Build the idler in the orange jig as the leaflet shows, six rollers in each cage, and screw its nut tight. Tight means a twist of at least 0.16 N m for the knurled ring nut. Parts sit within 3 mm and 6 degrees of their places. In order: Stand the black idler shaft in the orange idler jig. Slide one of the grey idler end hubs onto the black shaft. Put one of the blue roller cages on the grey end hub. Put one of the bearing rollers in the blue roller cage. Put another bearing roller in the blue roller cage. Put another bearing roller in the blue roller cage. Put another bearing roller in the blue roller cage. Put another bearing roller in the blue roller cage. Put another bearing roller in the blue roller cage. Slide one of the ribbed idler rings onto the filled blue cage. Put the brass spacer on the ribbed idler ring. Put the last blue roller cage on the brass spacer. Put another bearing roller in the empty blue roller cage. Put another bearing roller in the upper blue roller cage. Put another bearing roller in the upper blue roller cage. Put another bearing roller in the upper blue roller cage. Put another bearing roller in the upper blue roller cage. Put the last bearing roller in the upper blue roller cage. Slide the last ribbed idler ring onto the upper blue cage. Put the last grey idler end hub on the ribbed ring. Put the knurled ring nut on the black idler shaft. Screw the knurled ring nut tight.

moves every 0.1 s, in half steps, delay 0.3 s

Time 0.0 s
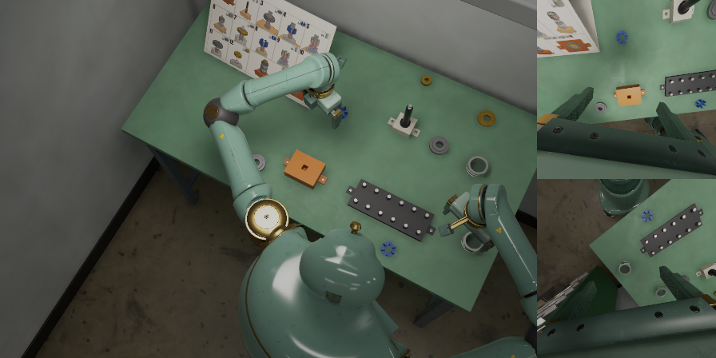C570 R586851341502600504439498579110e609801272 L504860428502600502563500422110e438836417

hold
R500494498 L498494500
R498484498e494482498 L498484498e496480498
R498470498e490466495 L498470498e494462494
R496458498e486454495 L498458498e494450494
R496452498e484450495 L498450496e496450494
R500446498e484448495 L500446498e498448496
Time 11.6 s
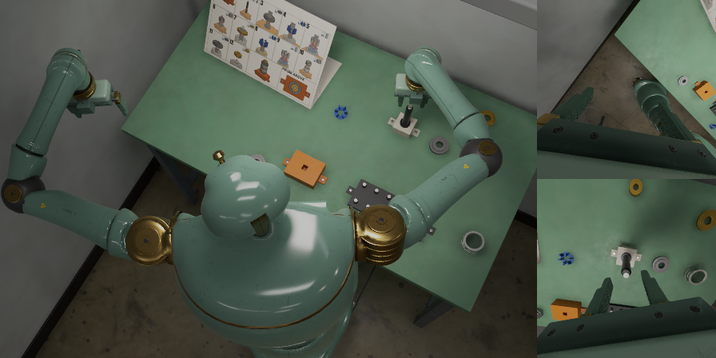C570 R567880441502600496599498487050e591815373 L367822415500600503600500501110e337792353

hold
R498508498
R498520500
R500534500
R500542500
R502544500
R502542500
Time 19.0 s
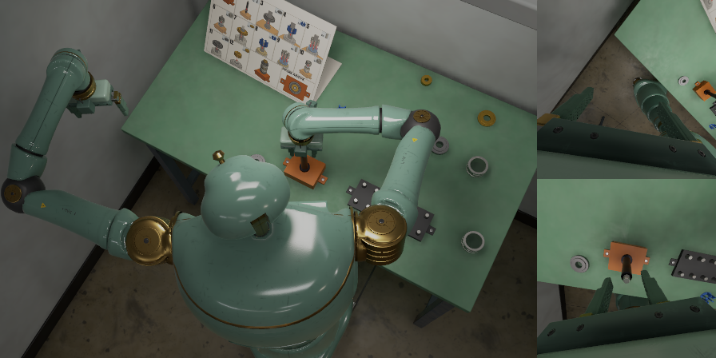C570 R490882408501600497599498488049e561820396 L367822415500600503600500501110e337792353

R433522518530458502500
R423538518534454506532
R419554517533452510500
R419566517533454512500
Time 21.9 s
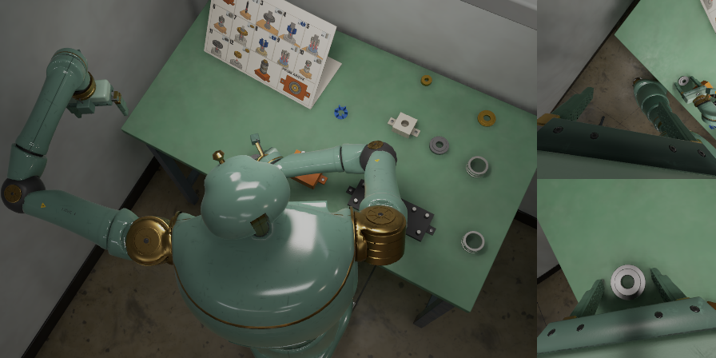C570 R451918416471587540580499560081e538848388 L366822415500600503600500501110e337792353

R500496500502500500490
R500486500500498500490
R502472500
R508450498
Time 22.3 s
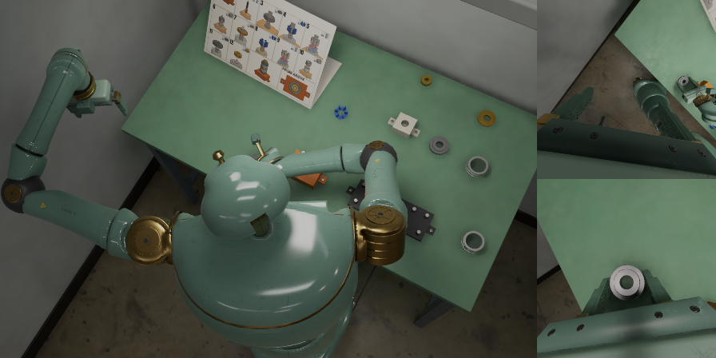C570 R451918416471587540580499560056e538848387 L366822415500600503600500501110e337792353

R518430495500496500500
R532414494500488500500
R546408493500480500500
R559406491500476500500
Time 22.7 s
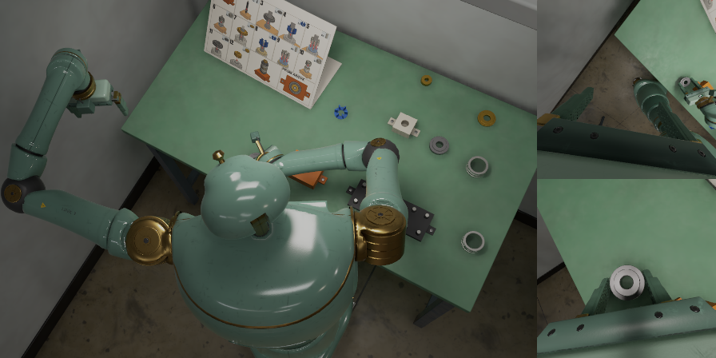C570 R451912416470587540579499561056e540846389 L366822415500600503600500501110e337792353

R565408488500474500500
R571410486500470500500
R573418486500470500500
R573430486500470500500e588438469
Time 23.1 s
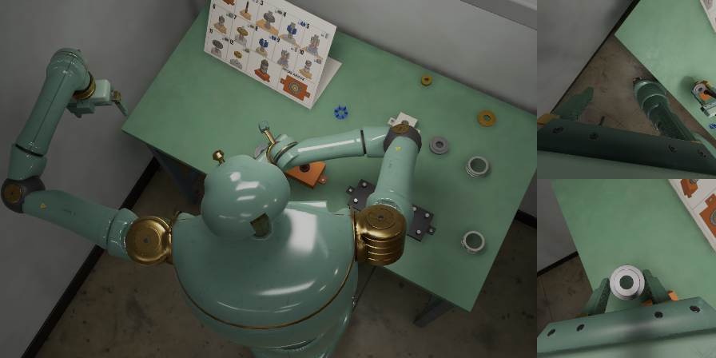C570 R461892414465587536571499571056e554833393 L366822415500600503600500501110e337792353

R569448486500472500500
R559468487500476500500
R547484489500480500500
R530508494500486500500
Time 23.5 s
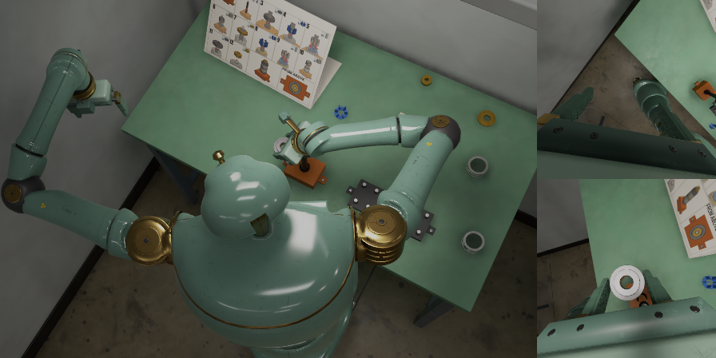C570 R476875411458586528553499585056e574818389 L367822415500600503600500501110e337792353

R518528499500492500500
R510530501
R504520498
R500508498
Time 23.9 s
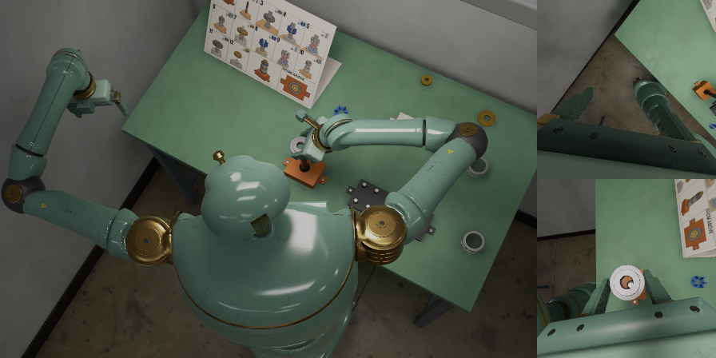C570 R486872409454586521540499592056e584813382 L367822415500600503600500501110e337792353

hold
R500498500
hold
hold
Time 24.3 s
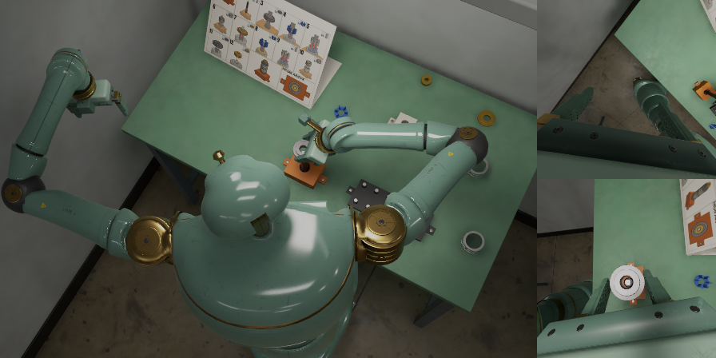C570 R487877409454586520539499592056e585816381 L367822415500600503600500501110e337792353

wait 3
R500498498
hold
hold
R500508498
R500518496
R500522496
R500522498
